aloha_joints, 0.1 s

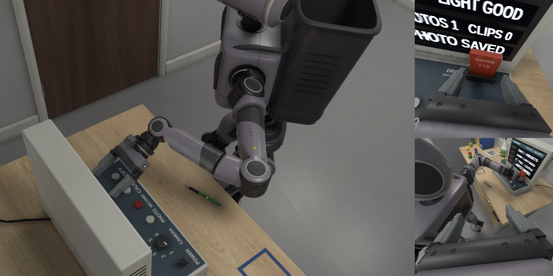R joints 101 26 -45 88 -43 92 -33, 317 -41 405, -34 75 -57, 87 48 10, 94. L joints 107 102 -108 128 -152 76 79, 404 561 119, 61 62 -50, 71 -70 -1, 80. Torso joints 354. Camera 154 1294 1153, -1 -68 -74, -99 -11 11
[1.872, 1.775, -1.879, 2.241, -2.649, 1.323, 1.384, 0.85, 1.771, 0.451, -0.789, 1.541, -0.755, 1.598, -0.571, 1.00, 0.354]

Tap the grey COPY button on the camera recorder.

[1.891, 1.724, -1.823, 2.283, -2.474, 1.453, 1.366, 0.43, 1.771, 0.450, -0.789, 1.540, -0.755, 1.598, -0.572, 1.00, 0.354]
